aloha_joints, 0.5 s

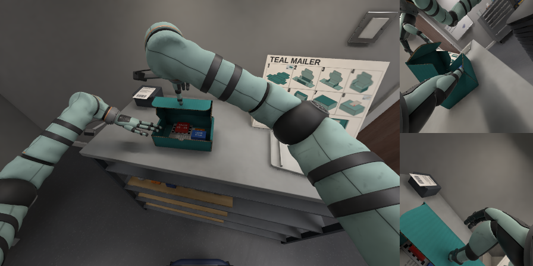R joints 105 20 -51 78 83 -128 116, 615 56 1041, 18 -2 -98, 98 -12 18, 60, tips 13 3 105, 18 75 106, 3 76 105. L joints 58 53 -22 75 138 -101 -33, 581 235 868, 2 -22 -97, -7 97 -23, 24, tips 47 -87 62, 23 -120 82, 4 -128 86. Torso joints 155. Base. Head 0 31. Camera 209 0 1268, 70 0 -71, 0 -100 0
[1.019, 0.931, -0.381, 1.313, 2.401, -1.764, -0.579, 0.30, 0.047, -0.087, 0.062, 0.023, -0.120, 0.082, 0.004, -0.128, 0.086, 1.829, 0.345, -0.891, 1.360, 1.446, -2.228, 2.031, 0.74, 0.013, 0.003, 0.105, 0.018, 0.075, 0.106, 0.003, 0.076, 0.105, 0.155, 0.000, 0.000, 0.000, -0.001, 0.549]

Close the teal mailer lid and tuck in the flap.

[1.021, 0.930, -0.394, 1.308, 2.378, -1.770, -0.578, 0.11, 0.047, -0.087, 0.062, 0.022, -0.111, 0.090, 0.004, -0.120, 0.094, 1.788, 0.343, -0.906, 1.410, 1.510, -2.269, 2.107, 0.75, 0.012, 0.003, 0.105, 0.018, 0.076, 0.105, 0.003, 0.075, 0.105, 0.155, 0.000, 0.000, 0.000, -0.003, 0.549]
